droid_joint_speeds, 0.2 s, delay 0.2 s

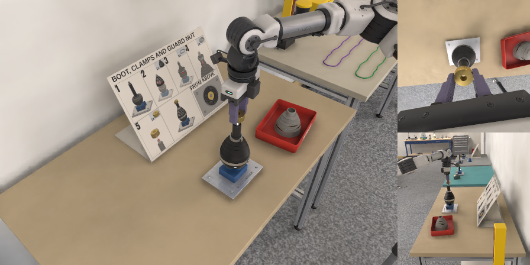R joints 56 110 -88 91 -70 92 -122, 772 -77 1090, 0 0 -100, -38 -93 0, 37. Torso joints 687. Base. Camera 722 601 1674, 16 -70 -69, -98 -21 -2

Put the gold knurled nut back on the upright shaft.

[0.00, -0.03, -0.03, 0.03, -0.03, -0.03, 0.02, 0.76, 0.000, 0.000, 0.000, 0.00]
